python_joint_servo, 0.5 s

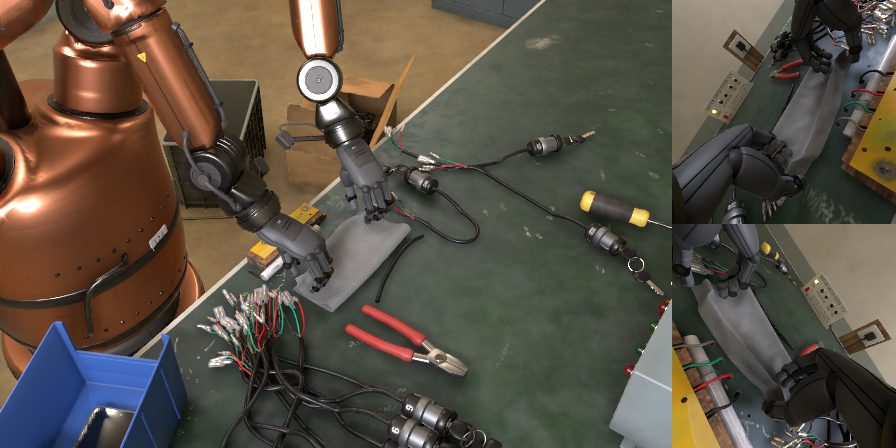R joints -57 70 -31 108 15 -15 14, 460 112 20, 2 0 -100, 97 26 2, 27, tips 12 20 104, 17 60 105, 3 59 105, -11 59 102. L joints 46 42 21 123 1 -19 -57, 446 271 18, 2 0 -100, -97 26 -2, 27, tips 13 -20 105, 17 -59 105, 3 -59 106, -11 -59 102. Torso joints 78. Camera 933 -371 755, -47 55 -69, 79 61 -5
right.servo_j([-1.000, 1.230, -0.539, 1.890, 0.265, -0.269, 0.242])
right.gripper.move(0.027)
right.move_thumb(0.012, 0.020, 0.104)
right.move_index(0.017, 0.060, 0.105)
right.move_middle(0.003, 0.059, 0.105)
right.move_ring(-0.011, 0.059, 0.102)
left.servo_j([0.797, 0.733, 0.368, 2.153, 0.025, -0.325, -1.002])
left.gripper.move(0.027)
left.move_thumb(0.013, -0.020, 0.105)
left.move_index(0.017, -0.059, 0.105)
left.move_middle(0.003, -0.059, 0.106)
left.move_ring(-0.011, -0.059, 0.102)
torso.move(0.078)

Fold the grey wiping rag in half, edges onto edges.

right.gripper.move(0.013)
right.move_thumb(0.013, 0.027, 0.104)
right.move_index(0.017, 0.054, 0.105)
right.move_middle(0.003, 0.049, 0.105)
right.move_ring(-0.011, 0.049, 0.102)
left.servo_j([0.797, 0.737, 0.368, 2.150, 0.023, -0.326, -1.002])
left.gripper.move(0.007)
left.move_thumb(0.013, -0.030, 0.105)
left.move_index(0.017, -0.050, 0.105)
left.move_middle(0.003, -0.047, 0.106)
left.move_ring(-0.011, -0.049, 0.102)
